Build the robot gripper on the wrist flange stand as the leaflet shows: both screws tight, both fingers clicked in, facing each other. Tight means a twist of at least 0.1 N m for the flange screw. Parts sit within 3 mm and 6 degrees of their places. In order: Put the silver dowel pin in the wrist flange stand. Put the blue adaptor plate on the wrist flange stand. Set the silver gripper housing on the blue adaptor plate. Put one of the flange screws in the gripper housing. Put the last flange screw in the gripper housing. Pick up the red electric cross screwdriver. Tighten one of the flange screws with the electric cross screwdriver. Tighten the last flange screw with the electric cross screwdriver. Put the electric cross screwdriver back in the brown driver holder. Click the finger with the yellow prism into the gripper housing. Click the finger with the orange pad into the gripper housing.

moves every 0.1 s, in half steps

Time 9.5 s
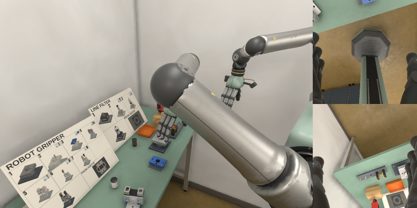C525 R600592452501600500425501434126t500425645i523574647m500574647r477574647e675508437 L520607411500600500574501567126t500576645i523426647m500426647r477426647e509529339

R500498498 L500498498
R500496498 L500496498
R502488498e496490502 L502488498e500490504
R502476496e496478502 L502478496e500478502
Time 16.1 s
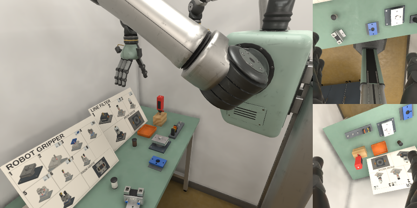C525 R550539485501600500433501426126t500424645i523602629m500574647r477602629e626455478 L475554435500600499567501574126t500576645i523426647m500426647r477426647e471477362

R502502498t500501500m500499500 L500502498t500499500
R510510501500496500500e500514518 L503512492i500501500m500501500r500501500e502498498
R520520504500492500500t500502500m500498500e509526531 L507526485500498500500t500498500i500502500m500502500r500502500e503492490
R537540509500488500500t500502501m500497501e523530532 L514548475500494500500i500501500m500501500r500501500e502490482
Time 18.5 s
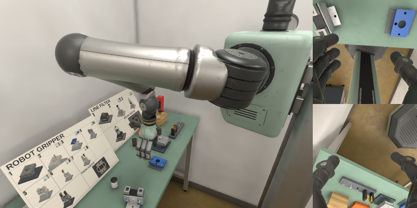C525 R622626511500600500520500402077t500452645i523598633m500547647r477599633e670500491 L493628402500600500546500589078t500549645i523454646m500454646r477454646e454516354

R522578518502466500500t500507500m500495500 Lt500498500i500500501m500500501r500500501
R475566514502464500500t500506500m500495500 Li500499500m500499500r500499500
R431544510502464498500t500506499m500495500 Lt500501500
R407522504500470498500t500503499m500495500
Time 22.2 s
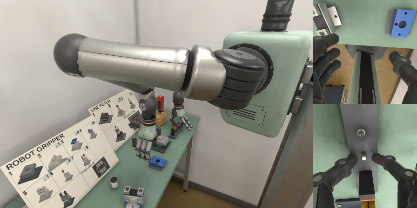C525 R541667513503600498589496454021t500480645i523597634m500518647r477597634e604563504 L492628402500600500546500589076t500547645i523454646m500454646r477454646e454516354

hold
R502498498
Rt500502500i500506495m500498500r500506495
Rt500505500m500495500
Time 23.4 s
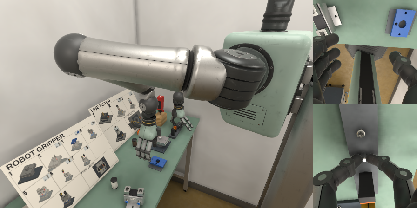C525 R541668513503600499589497454005t500487645i523599632m500510646r477599632e604563504 L493628402500600500546500589076t500547645i523454646m500454646r477454646e454516354

Rr500497502
Ri500495503
Ri500497502
hold
hold
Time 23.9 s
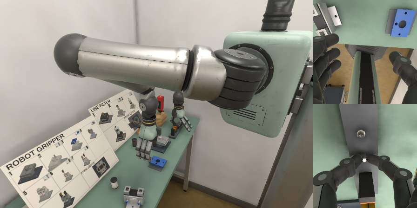C525 R541668513503600499589497454005t500487645i523593636m500510646r477593637e604563504 L493628402500600500546500589076t500547645i523454646m500454646r477454646e454516354

hold
R502496496
hold
hold
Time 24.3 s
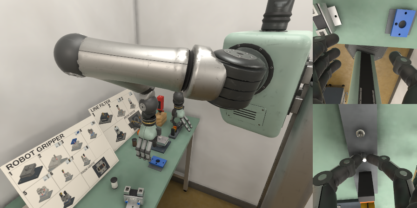C525 R542668513503600499589497454005t500487645i523593637m500510646r477593637e604563504 L493628402500600500546500589076t500547645i523454646m500454646r477454646e454516354

hold
R500486498
R500470498
R500450498
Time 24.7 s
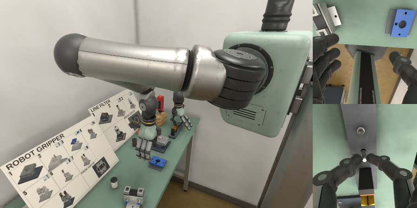C525 R542663513503600499589497454005t500487645i523593637m500510646r477592638e605562504 L493628402500600500546500589076t500547645i523454646m500454646r477454646e454516354

R500432496e501464516
R489416487e490442521
R476414472e476432520
R459440448e449442509
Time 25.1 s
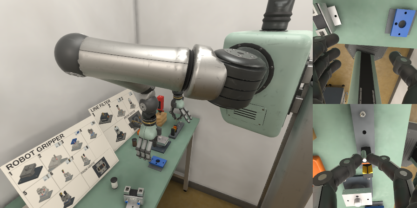C525 R538647509503600499589497454005t500487645i523593637m500510646r477592638e605551509 L493628402500600500546500589076t500547645i523454646m500454646r477454646e454515354

R443476426e424460495
R431494415e413476484
R431500415
R433502418498500500500e415504468
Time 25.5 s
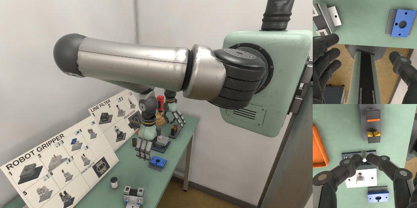C525 R523646491503600499589496454005t500487645i523593637m500510646r477592638e589545506 L492628402500600500546500589076t500547645i523454646m500454646r477454646e454515354

R435504420e415496464
R442512428e421504461
R454524437
R473530461
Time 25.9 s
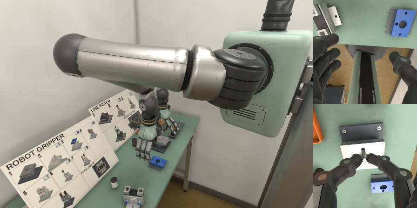C525 R511650477504600498589496454005t500487645i523593637m500510646r477592638e573546498 L492628402500600500546500589076t500547645i523454646m500454646r477454646e454515354

R491528485
R502516500
hold
hold
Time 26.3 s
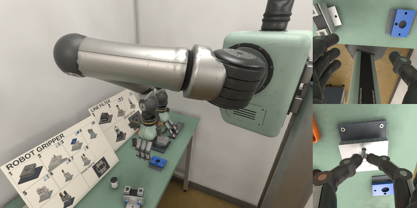C525 R511653476503600498589496454005t500487645i523593637m500510646r477592638e571549496 L493628402500600500546500589076t500547645i523454646m500454646r477454646e454515354

hold
R500498498
R500500498498500498500
R502504498496500496500
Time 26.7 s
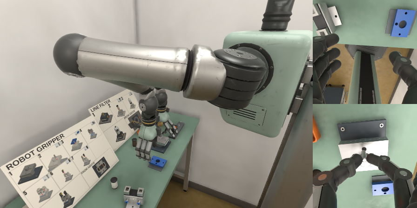C525 R511653476505600497589495454005t500487645i523593637m500510646r477592638e571549495 L492628402500600500546500589076t500547645i523454646m500454646r477454646e454515354

R502508498
R502510498
R504508498
R504508500
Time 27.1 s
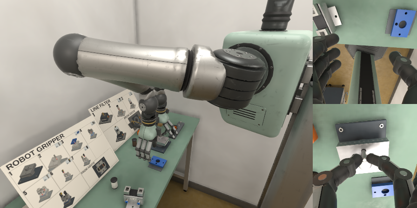C525 R511655476505600497589494454005t500487645i523593637m500510646r477592638e570550494 L492628402500600500546500589076t500547645i523454646m500454646r477454646e454515354

R504510500
R502512498
R502510498
R502506498
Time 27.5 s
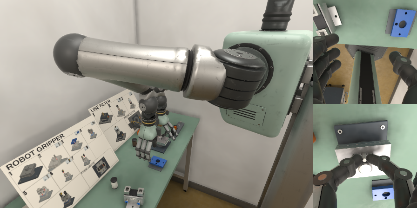C525 R511658476505600497589494454005t500487645i523593637m500510646r477592638e570552494 L492628402500600500546500589076t500547645i523454646m500454646r477454646e454515354

hold
hold
hold
hold
Rm500498499r500503498
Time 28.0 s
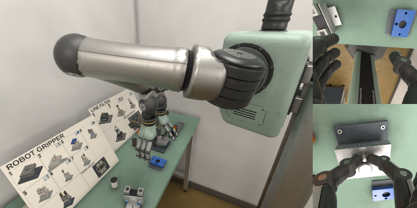C525 R511658476505600497589494454005t500487645i523593637m500510646r477592638e570552494 L492628402500600500546500589076t500547645i523454646m500454646r477454646e454515354

Rt500501500m500499500r500501499
Rt500499500m500501500r500501500
hold
Rt500498500m500501500r500499501
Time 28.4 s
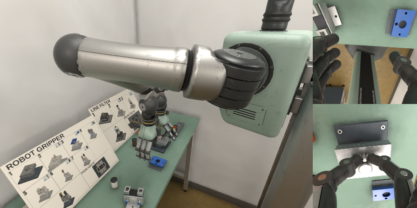C525 R511658476505600497589494454007t500486645i523593637m500511646r477594637e570552494 L492628402500600500546500589076t500547645i523454646m500454646r477454646e454515354

Rm500501500r500499501
Rt500496500m500504500
Rt500495500i500503498m500506500r500504497
Ri500506495r500506495
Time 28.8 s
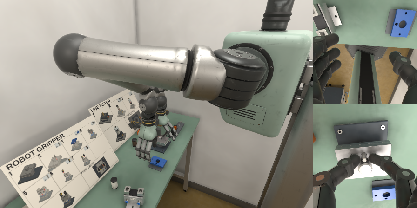C525 R511658476505600497589494454014t500483645i523594636m500514646r477593637e570552494 L492628402500600500546500589076t500547645i523454646m500454646r477454646e454515354

Ri500507494r500508493
R502496500i500506495m500502500r500507494 L504500502
R502486500i500504497r500507494 L505506511
R504470502498500500500 L510514523
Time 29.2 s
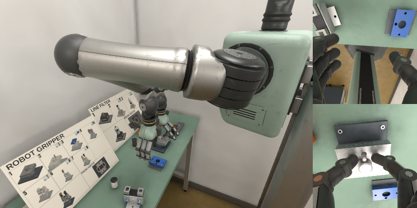C525 R511657476505600497589494454019t500481645i523601630m500518646r477598633e570551494 L493629403500600500546500589076t500547645i523454646m500454646r477454646e454516355

R513450511498504500500i500501499 L516526542
R526442526496512502500r500503497 L521536560
R545460552493524505500 L525544575498500500500
R564486572491534507500 L529550579
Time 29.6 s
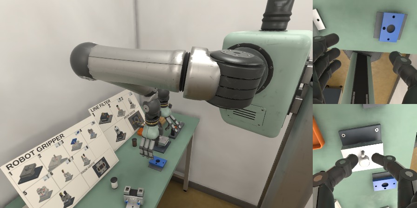C525 R515647482503600493584494446020t500481645i523602629m500518646r477600631e579546501 L496637415500600500546500589076t500547645i523454646m500454646r477454646e458522369

R573498581491536507500r500503497 L529558579
R573498579491536509500 L526562571
R569498577493538509500 L518568550
R569498577493538509500 L510568527e527546535
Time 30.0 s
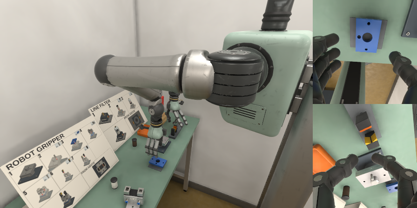C525 R530647500494599488566495425020t500481645i523602629m500518646r477600631e602546509 L501651431500600499546501589076t500547645i523454646m500454646r477454646e466534384

R569500577493536511500 L503552510
R567500575495536512500 L500530502
R568508573497536510500 L500514496
R560520568497534510500 L500502496
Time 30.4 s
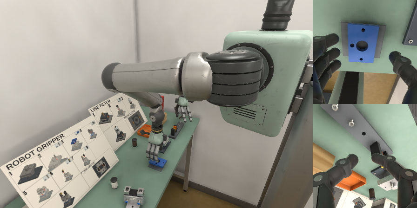C525 R543648515484598486546495411020t500481645i523602629m500518646r477600631e623546511 L501659432500600499546501589076t500547645i523454646m500454646r477454646e468539387

R544546546497524508500
R524560522500512504500e501522494
R509550507502506502500e488518497
R500532500
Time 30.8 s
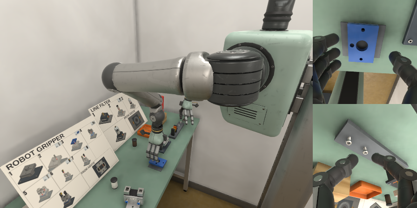C525 R551659525477597488531496405020t500481645i523602629m500518646r477600631e627549510 L501659432500600499546501589076t500547645i523454646m500454646r477454646e468539387

R498514496
hold
hold
hold
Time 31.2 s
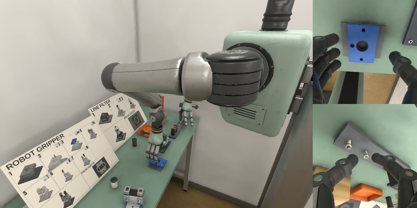C525 R551661524477597488531496405020t500481645i523602629m500518646r477600631e626550509 L501659432500600499546500589076t500547645i523454646m500454646r477454646e468539387

hold
hold
hold
L503510492
L503522488t500496500i500502500m500502500r500502500
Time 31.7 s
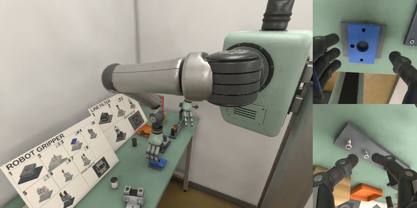C525 R551661524477597488531496405020t500481645i523602629m500518646r477600631e626550509 L502661432500600499546500589076t500547645i523454646m500454646r477454646e468540387

R500498496 L505534486t500499500e503536492
L503542488502500500500i500501500m500501500r500501500e503550486
L503538490t500495500i500503500m500503500r500503500e505540490
L501526494t500499500i500502500m500502500r500502500
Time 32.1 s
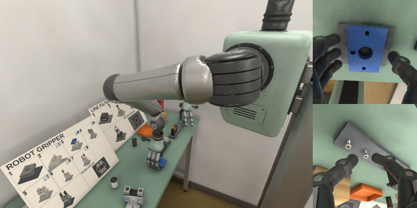C525 R551661524477597489531496405020t500481645i523602629m500518646r477600631e626550510 L502669430500600500546500589070t500544645i523456646m500456646r477456646e469548384

L500512496t500499500
Lt500493499i500504500m500504500r500504500
Lt500499500i500501500m500501500r500501500
Li500501500m500501500r500501500
Lt500498500i500504500m500504500r500504500
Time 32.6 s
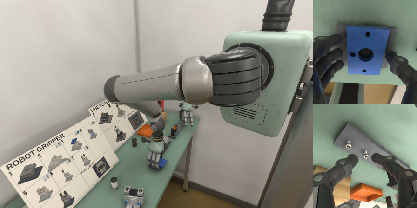C525 R551661524477597488531496405020t500481645i523602629m500518646r477600631e626550509 L502670430500600500546500589066t500542645i523459646m500459646r477459646e469549384

Lt500495500i500505500m500505500r500505500
Li500505500m500505500r500505500
Lt500495500i500505500m500505500r500505500
Lt500495500i500505500m500505500r500505500
